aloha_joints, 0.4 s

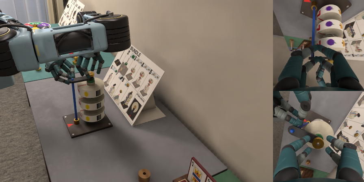R joints 96 24 -102 101 94 -80 66, 433 -39 266, 0 0 -100, 98 18 0, 40, tips 19 -28 131, 19 28 131, -19 28 131, -19 -28 131. L joints 59 62 -92 130 67 -23 -99, 366 21 230, 21 -79 -58, 97 26 0, 0, tips 19 2 130, 19 -7 131, -19 -5 131, -19 5 131. Torso joints 880. Base. Camera -70 -842 768, 59 61 -53, 74 -67 5
[1.030, 1.086, -1.610, 2.269, 1.161, -0.397, -1.725, 0.00, 0.019, 0.002, 0.130, 0.019, -0.007, 0.131, -0.019, -0.005, 0.131, -0.019, 0.005, 0.131, 1.673, 0.425, -1.774, 1.769, 1.632, -1.393, 1.148, 0.36, 0.019, -0.028, 0.131, 0.019, 0.028, 0.131, -0.019, 0.028, 0.131, -0.019, -0.028, 0.131, 0.880, 0.000, 0.000, 0.000]

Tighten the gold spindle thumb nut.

[1.052, 1.109, -1.628, 2.266, 1.245, -0.384, -1.810, 0.00, 0.019, -0.022, 0.113, 0.019, 0.030, 0.102, -0.019, 0.033, 0.100, -0.019, -0.033, 0.100, 1.722, 0.430, -1.755, 1.778, 1.684, -1.424, 1.034, 0.36, 0.019, -0.028, 0.131, 0.019, 0.028, 0.131, -0.019, 0.028, 0.131, -0.019, -0.028, 0.131, 0.880, 0.000, 0.000, 0.000]
